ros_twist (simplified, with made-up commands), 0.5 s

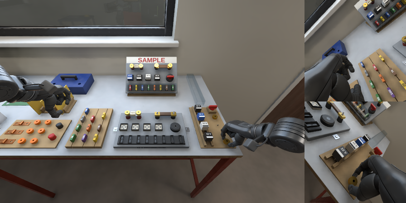R 381 -319 24, 0 0 -100, 94 33 0, 8, tips 15 30 124, 16 63 125, 6 44 69, -10 40 61, -21 40 55. L 432 332 164, 0 0 -100, -100 1 0, 19, tips 17 -23 107, 17 -71 108, 6 -43 74, -10 -40 66, -21 -39 60. Base. Head 0 40. Camera 102 0 512, 73 0 -68, 0 -100 0

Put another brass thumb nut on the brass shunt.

right_twist: {linear: {x: 0.021, y: 0.040, z: 0.112}, angular: {x: 0.00, y: 0.01, z: 0.01}}
right_gripper: {position: 0.000}
right_thumb: {thumb_x: 0.000, thumb_y: 0.000, thumb_z: 0.000}
right_index: {index_x: 0.000, index_y: 0.000, index_z: 0.000}
right_middle: {middle_x: 0.000, middle_y: 0.000, middle_z: -0.009}
right_ring: {ring_x: 0.000, ring_y: 0.001, ring_z: -0.006}
right_little: {little_x: -0.002, little_y: 0.003, little_z: -0.006}
left_twist: {linear: {x: 0.000, y: 0.000, z: 0.000}, angular: {x: 0.00, y: 0.00, z: 0.00}}
left_gripper: {position: 0.019}
left_thumb: {thumb_x: 0.000, thumb_y: 0.000, thumb_z: 0.000}
left_index: {index_x: 0.000, index_y: 0.000, index_z: 0.000}
left_middle: {middle_x: 0.000, middle_y: 0.000, middle_z: 0.000}
left_ring: {ring_x: 0.000, ring_y: 0.000, ring_z: 0.000}
left_little: {little_x: 0.000, little_y: 0.000, little_z: 0.000}
cmd_vel: {linear: {x: 0.000, y: 0.000}, angular: {z: 0.000}}
head: {pan: 0.00, tilt: 0.00}
